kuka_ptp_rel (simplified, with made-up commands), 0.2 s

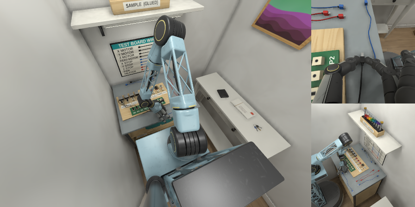R joints 14 54 29 137 -83 63 -78, 421 -78 32, -12 -65 -75, -99 15 2, 11, tips 0 -20 176, 30 110 168, 0 14 177, -30 110 168. Torso joints 612. Base. Camera 5 178 900, 50 -20 -84, -37 -93 0

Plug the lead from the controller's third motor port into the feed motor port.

PTP_REL {A1 -0.02, A2 0.01, A3 0.00, A4 0.04, A5 -0.01, A6 -0.01, A7 0.06}
GRIP(7.8)
SET_thumb({thumb_x 0.0, thumb_y -1.1, thumb_z 0.5})
SET_middle({middle_x 0.0, middle_y 2.6, middle_z 1.2})
